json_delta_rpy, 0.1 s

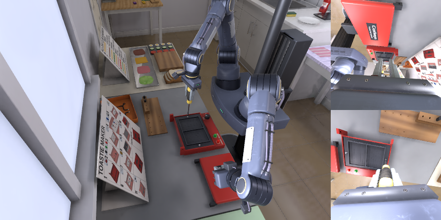R 381 60 1015, 1 0 -100, 27 -96 0, 29. L 387 484 1007, 0 -70 -71, 100 0 0, 18. Base. Camera 662 840 1691, -14 -71 -69, -98 20 -1

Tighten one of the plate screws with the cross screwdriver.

{"right": {"position": {"x": 0.2, "y": 1.7, "z": 0.0}, "rotation": {"roll": -0.4, "pitch": 0.1, "yaw": -6.1}, "grip": 0.00}}
